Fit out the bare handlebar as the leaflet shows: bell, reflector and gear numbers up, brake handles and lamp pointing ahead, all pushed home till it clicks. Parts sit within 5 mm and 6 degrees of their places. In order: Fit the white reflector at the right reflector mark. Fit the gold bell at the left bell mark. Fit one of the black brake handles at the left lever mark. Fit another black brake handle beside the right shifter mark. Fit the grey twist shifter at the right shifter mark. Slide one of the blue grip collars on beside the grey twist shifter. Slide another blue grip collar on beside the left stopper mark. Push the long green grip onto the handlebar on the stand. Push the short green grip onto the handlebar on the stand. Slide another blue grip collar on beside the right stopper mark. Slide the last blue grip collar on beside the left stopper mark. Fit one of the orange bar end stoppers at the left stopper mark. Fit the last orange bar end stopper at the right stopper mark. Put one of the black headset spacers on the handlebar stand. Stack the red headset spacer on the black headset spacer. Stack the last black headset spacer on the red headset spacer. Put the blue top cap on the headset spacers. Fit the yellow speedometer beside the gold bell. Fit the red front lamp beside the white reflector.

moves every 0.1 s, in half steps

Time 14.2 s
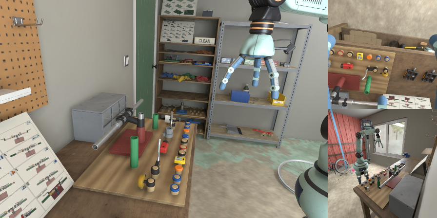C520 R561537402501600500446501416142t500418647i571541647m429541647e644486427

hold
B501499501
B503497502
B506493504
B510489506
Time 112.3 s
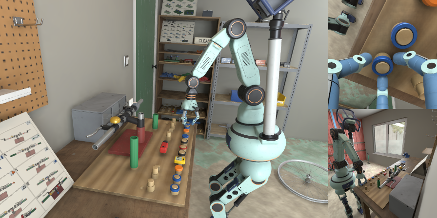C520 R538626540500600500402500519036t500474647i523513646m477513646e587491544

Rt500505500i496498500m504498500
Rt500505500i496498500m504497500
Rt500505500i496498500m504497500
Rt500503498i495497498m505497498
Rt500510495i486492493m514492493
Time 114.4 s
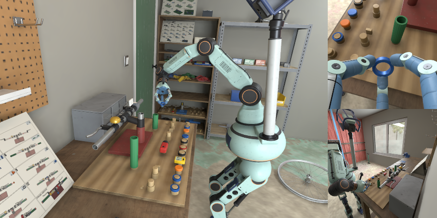C520 R496602558501555417410537523026t500480646i519511646m481511646e558519574

R389500537437508546500
R389498529442508550500
R395496518449508551500
R421496509462508541500
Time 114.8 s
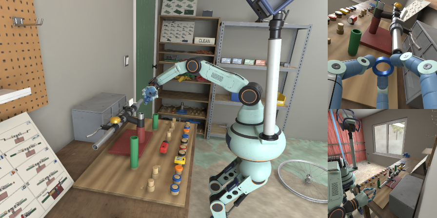C520 R475600564486518403403515517026t500480646i519511646m481511646e547549586

R449498501475506529500
R474498499487504515500
R491502498493504505500
hold
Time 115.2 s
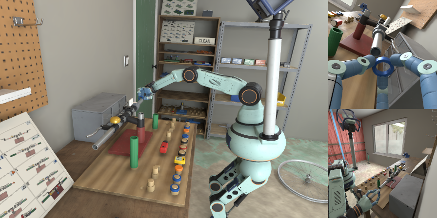C520 R465599564482500402402500518026t500480646i519511646m481511646e544560586

hold
R502500494i476490486
R506500487
R510500477499500502500
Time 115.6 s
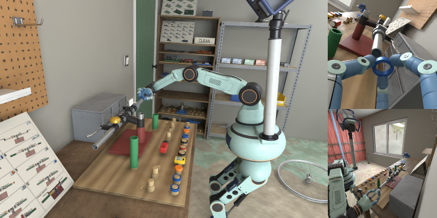C520 R465599563481500402402500519026t500480646i519511646m481511646e544558586

R512500471
R510502477
R506500484
hold
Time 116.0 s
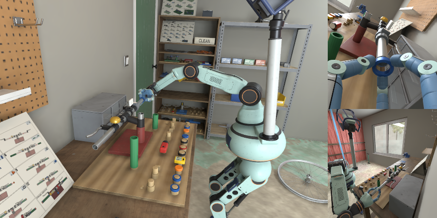C520 R467599558481499402402500519026t500480646i518511646m481511646e544553583

R501500498
hold
R500500500
hold
R500500497498500499500
hold
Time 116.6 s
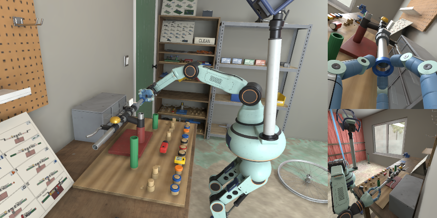C520 R467599557481499402402500519026t500480646i518511646m481511646e544553583

R500500494
R497500492
R498500490
R498500490
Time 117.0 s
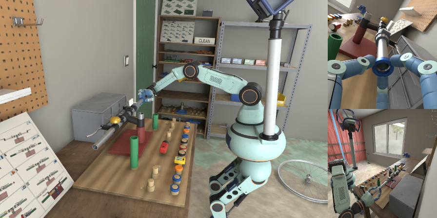C520 R467599556481499402402501519026t500480646i518511646m481511646e544553582

R498498490
R499500492
R500500494
R500500497
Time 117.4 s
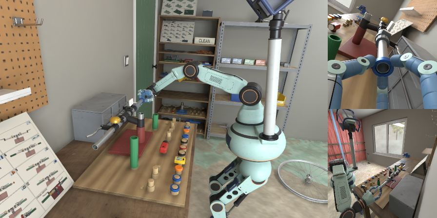C520 R467599554481498402402500519026t500480646i518512646m481511646e543552581

hold
hold
R496500489
R495500475i477488487m524487486
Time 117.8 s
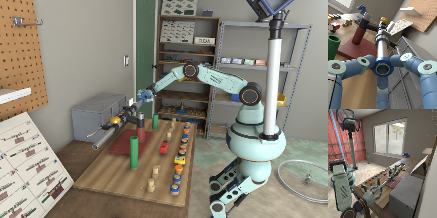C520 R466599552481498402402501519026t500480646i518512646m481511646e543552581

R492500457
R488500443
R488500434
R488500434t500513494i482491491m518490490
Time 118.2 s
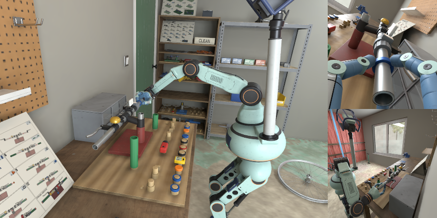C520 R464599539481498402402500519026t500480646i518511646m481512646e542549575

R490500447t500504498i494497497m506496497
R493500459t500499500i501501500m499500500
R495498475t500497500i503502500m497501500
R498498487t500495500i504502500m496502500
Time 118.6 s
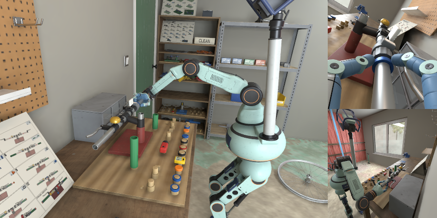C520 R463599532481499402402501519031t500477646i521513646m479512646e540547570

Rt500491500i507504500m493504500
Ri506503500
Rt500495501i504502501m497502501
hold
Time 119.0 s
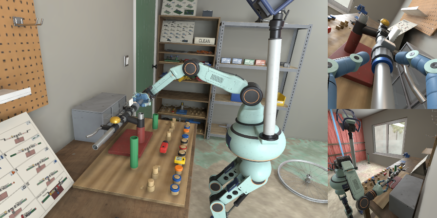C520 R463599532481499402402501519046t500469646i527516646m473516647e540547570

hold
hold
hold
hold
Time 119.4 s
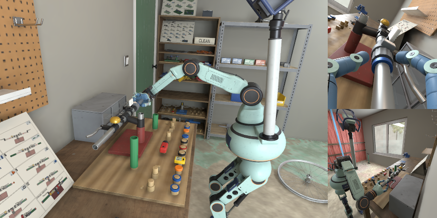C520 R463599532481499402402501519046t500469647i527516647m473516647e540547570

R502500504
R502502513
R506502536
R511500562
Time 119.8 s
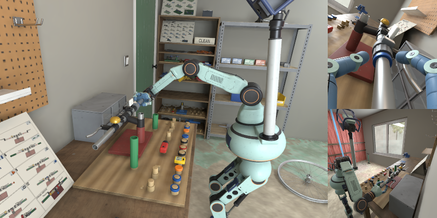C520 R464599537481499402402501519046t500469647i527516647m473516647e541548572

R517500585
R522502598503500500500
R531504600511500499500
R542502596523498498500
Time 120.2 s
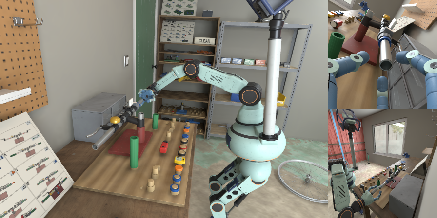C520 R469599558481504402402500519046t500469647i527516647m473516647e544550582

R562500582543496499500
R582500567561492499500
R598498552572486501500
R602500540575478504500
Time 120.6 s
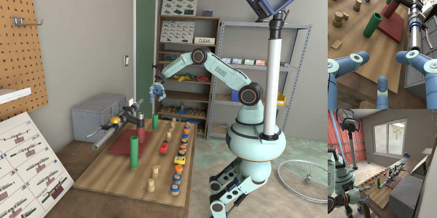C520 R488601572487546412401492511046t500469647i527516647m474516647e555530584

R609498530576470507500
R612500520573464510500
R613502510569458512500
R612506504566454512500
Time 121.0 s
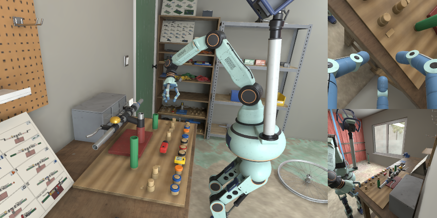C520 R513602577500584446404486478046t500469647i527516647m474516647e572505572

R613512500562450514500
R612518498559446514500
R608526500554444514500
R597530501546446513500
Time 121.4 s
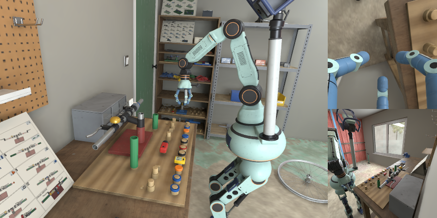C520 R537608578503599485422492438046t500469647i527516647m474516647e591491556

R574526503536456510500
R548518502523472504500
R523512501512486502500
R506504500
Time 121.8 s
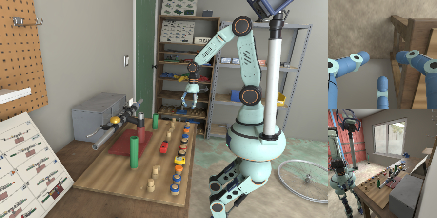C520 R546611579500600500434499424046t500469647i527516647m474516647e600487550

hold
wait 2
B500501500
B500502500
B500504500
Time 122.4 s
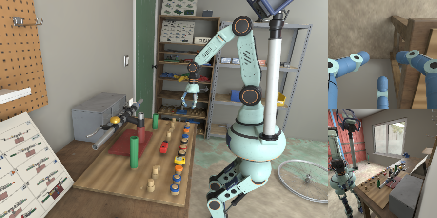C520 R546611579500600500434500425046t500469647i527516647m474516647e600487550

B500507500
B500509500
B500510500
B500512500
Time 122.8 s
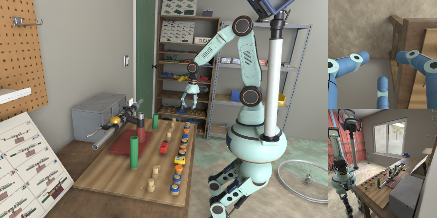C520 R545611575500600500434500425046t500469647i527516647m474516647e600487546

B500514500
B500516499
B500517499
B500519500
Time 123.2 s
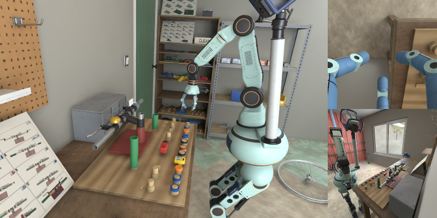C520 R544611569500600500434500425046t500469647i527516647m474516647e598487540

B500521500
B500522500
B500524500
B500526500
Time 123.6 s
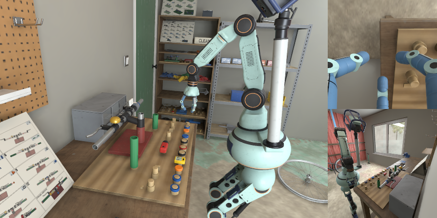C520 R542611559500600500434500425046t500469647i527516647m474516647e597487530

B500527499
B500528499
B500529500
B500531500
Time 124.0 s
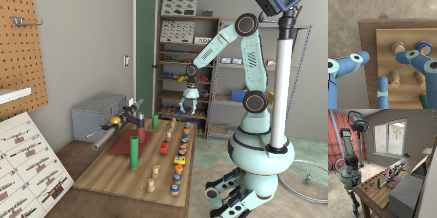C520 R540611548500600500434500425046t500469647i527516647m474516647e594487518

B500532499
B500533499
B500534500
B500536500
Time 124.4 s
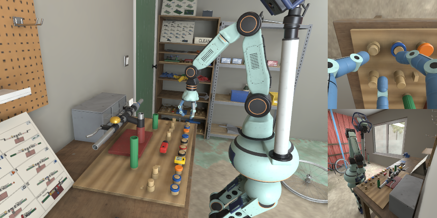C520 R537611533500600500434500425046t500469647i527516647m474516647e592487504

B500536499
B500537499
B500538500
B500538500
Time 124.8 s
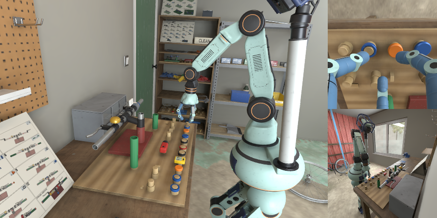C520 R534611517500600500434500425046t500469647i527516647m474516647e588487488

B500539499
B500539499
B500541500
B500540500
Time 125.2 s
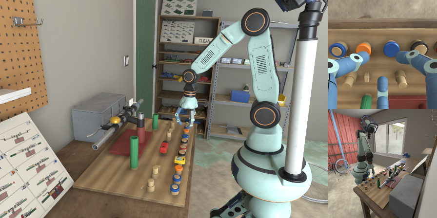C520 R531611500500600500434500425046t500469647i527516647m474516647e585487471

B500540499
B500541499
B500541499
B500540500
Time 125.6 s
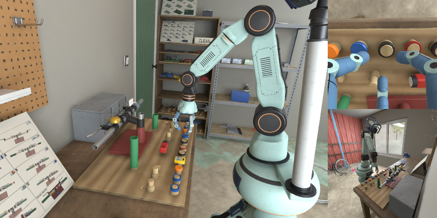C520 R527611483500600500434500425046t500469647i527516647m474516647e582487453

B500540500
B500540499
B500540499
B500540500
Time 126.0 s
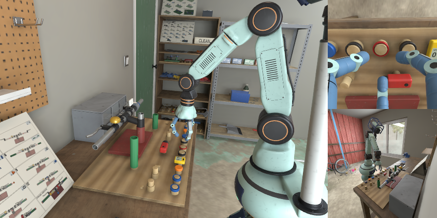C520 R524611465500600500434500425046t500469647i527516647m474516647e578487436

B500539500
B500537499
B500537499
B500537499
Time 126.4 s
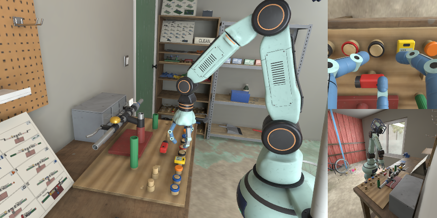C520 R521611451500600500433500425046t500469647i527516647m474516647e575487420

B500536500
B500535500
B500534500
B500532499
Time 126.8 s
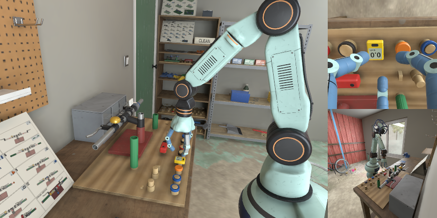C520 R517611434500600500433500425046t500469647i527516647m474516647e572487404

B500532499
B500531500
B500529500
B500528499
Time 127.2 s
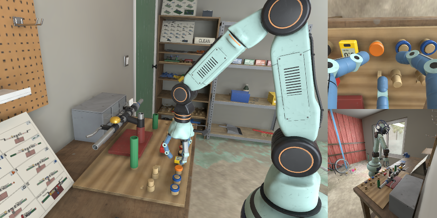C520 R515611420500600500433500426046t500469647i527516647m474516647e569487391

B500526499
B500525500
B500523500
B500522500
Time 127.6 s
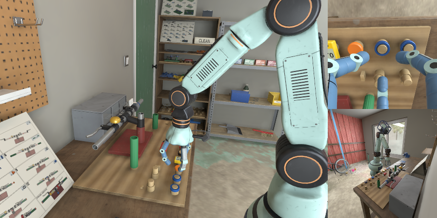C520 R513611411500600500433500426046t500469647i527516647m474516647e567487380

B500520500
B500519500
B500517499
B500515499
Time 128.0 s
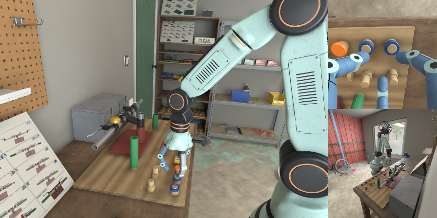C520 R511611402500600500433500426046t500469647i527516647m474516647e565487372

B500513500
B500512500
B500510500
B500508500
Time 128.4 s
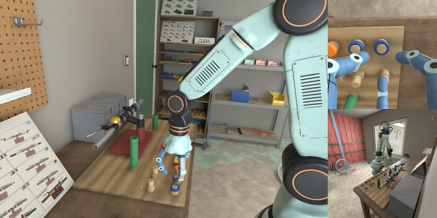C520 R510611397500600500433500426046t500469647i527516647m474516647e564487367

B500506500
B500504500
hold
hold
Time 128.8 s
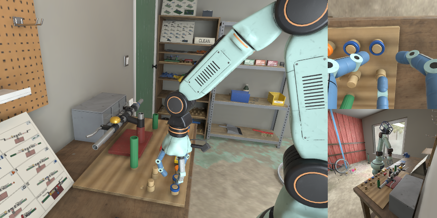C520 R510611394500600500433500426046t500469647i527516647m474516647e564487365

hold
R502512504
R505528507500498500500
R508546509
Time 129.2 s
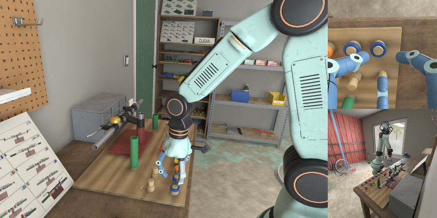C520 R510613395500600500433500426046t500469647i527516647m474516647e562487366

R508556512500496500500
R507552511
R503538505t500505500i495497500m505497500
R503524500
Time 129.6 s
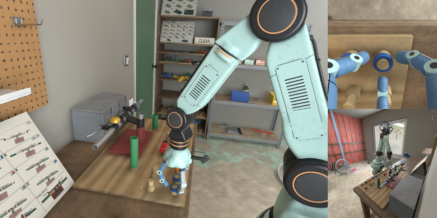C520 R511625397500600499435500424044t500470647i526516647m474515647e554491371

R500512500t500506500i495497500m505496500
R500504500t500505500i495497500m505496500
Rt500505500i495497500m505497500
Rt500505500i495497500m506497500
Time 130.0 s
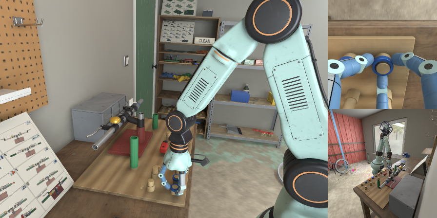C520 R511626397500600500435500424031t500477647i521512647m480511648e553491372

Rt500504499i495497498m506497498
Rt500511495i486492493m515492492
Rt500517491i478487486m523487485
Rt500519490i475485485m525486484
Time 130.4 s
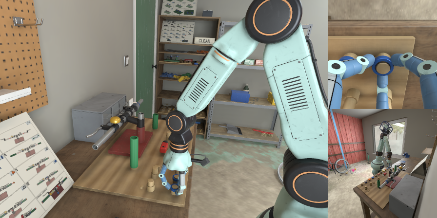C520 R511626397500600500435500424027t500478647i519512647m482510647e553491372

hold
hold
Ri476487485m523485485
hold
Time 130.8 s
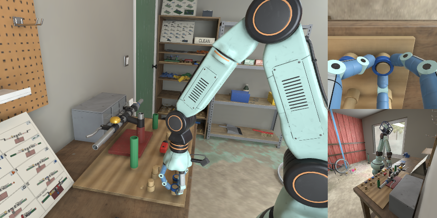C520 R511626397500600500435500424026t500479646i519511646m482511647e553491372

hold
R500494500
R500484500501500498500
R492468501502496494500
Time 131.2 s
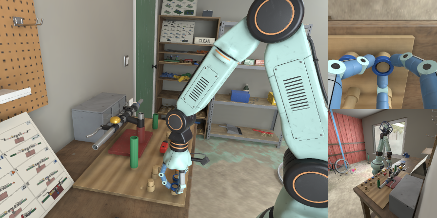C520 R511625397500600500435500424026t500479646i519511646m482510647e554491371

R477456499505490485500
R450446497515482470500
R423440498526476457500
R403444493540476453500
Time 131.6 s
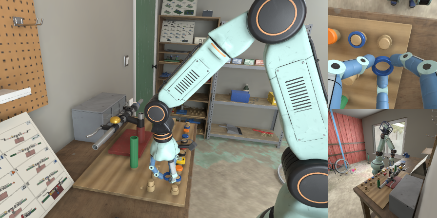C520 R502613397520597512447521418026t500479646i519510646m482510646e549492368

R392454491553476456500
R386466489565480466500i476488486
R384476488571484479500
R383484489576486491500
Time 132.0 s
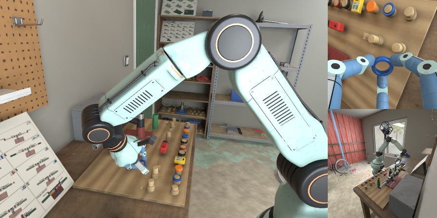C520 R478604397538574556470567432026t500479646i519511646m482510647e525507361

R383492492578488501500
R384496498578488514500
R385498505574488521500
R389498516572488527500
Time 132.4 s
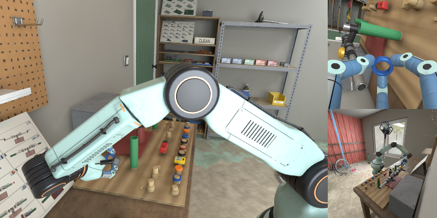C520 R456601397531539587469590470026t500479646i518511646m482510647e506531351

R398496524568486529500
R424496522550488524500
R453496515533492517500
R478498510518494510500
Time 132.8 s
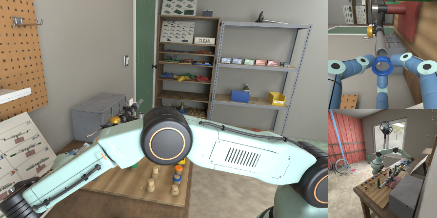C520 R435598402520503598452587507026t500479646i518511646m482510647e498553349

hold
hold
hold
hold
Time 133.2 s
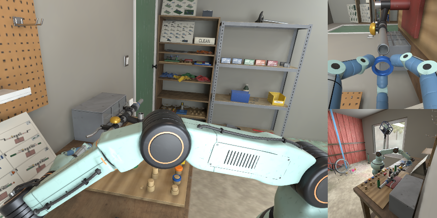C520 R434598403518501598450586509026t500479646i518511646m482510647e497554350

hold
R505500504
R508502509
R514502515501500498500
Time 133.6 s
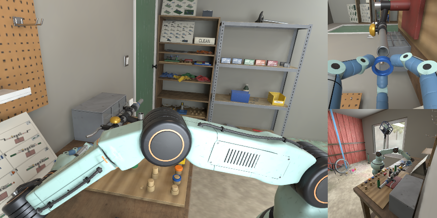C520 R436599404518500598451587509026t500479646i518511646m482510647e498553350

R517502517
R517502514
R511502509m523484485
R505500504
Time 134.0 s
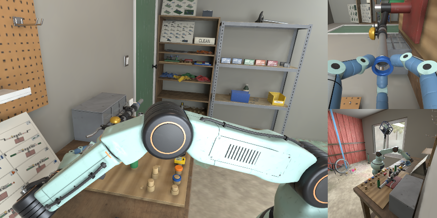C520 R439599407518500598451587509026t500479646i518511646m482509646e498550352

hold
Rm524487485
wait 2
R502500501i478486487m525488485
R502500504
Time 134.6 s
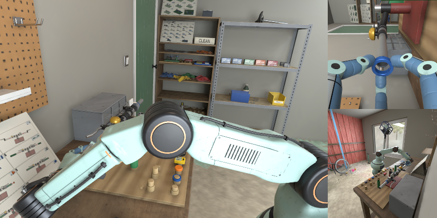C520 R439599407518500598451587509026t500479646i518512646m481508646e499549352

R500500506502502501500
R501500508
R502500510500500500500
R502498510m525489485
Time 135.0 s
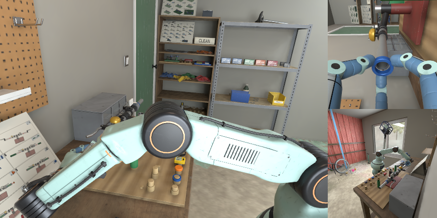C520 R439599409519499598451586510026t500479646i518511646m481509646e498549353

R502500510
R501500508
R500500506
R500500503
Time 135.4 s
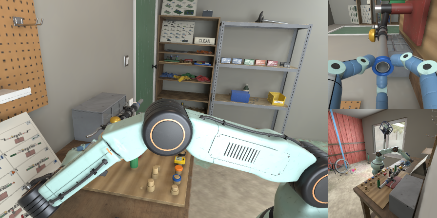C520 R439599410519499598451586510026t500479646i519511646m482509646e499549354

hold
hold
hold
R502500510
